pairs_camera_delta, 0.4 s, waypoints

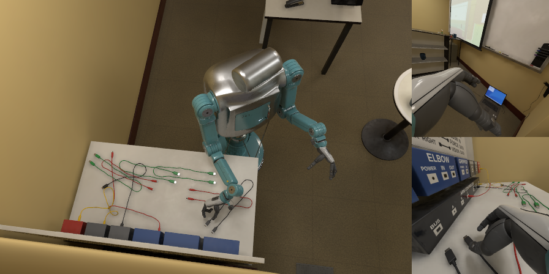R 18 434 1701, -16 90 40, -96 -23 14, 18, tips 15 23 125, 15 70 126, 7 43 74. L 590 184 1615, -34 90 27, -89 -40 21, 96, tips 15 12 123, 21 -106 124, 4 -106 125. Base. Camera 1781, -4 -38 -92

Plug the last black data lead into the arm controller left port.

R: position x=-4 y=+19 z=+2 rotation rx=+0.0 ry=+0.3 rz=+0.3 grip=+1 thumb thumb_x=+0 thumb_y=+0 thumb_z=+0 index index_x=-1 index_y=-1 index_z=+0 middle middle_x=+0 middle_y=+0 middle_z=-1 | L: position x=+0 y=+0 z=+0
